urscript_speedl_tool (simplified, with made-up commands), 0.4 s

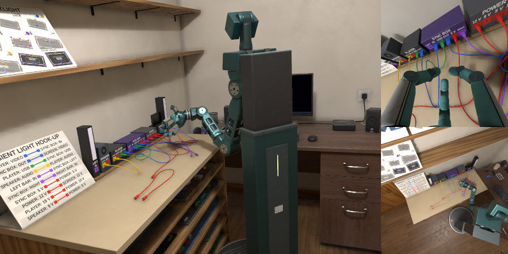R -194 468 1784, -79 60 9, 59 72 36, 21, tips 0 -18 152, 17 10 153, -16 9 153. Base. Camera 1426, -2 25 97, 100 9 0

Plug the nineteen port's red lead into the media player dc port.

speedl(in_tool([-0.266, -0.088, 0.036, 0.06, -0.78, -0.76]), a=5)
rq_move(219)
set_thumb([0.000, 0.000, 0.000])
set_index([0.000, 0.000, 0.000])
set_middle([0.000, 0.000, 0.000])
set_base([0.000, 0.000, 0.000])
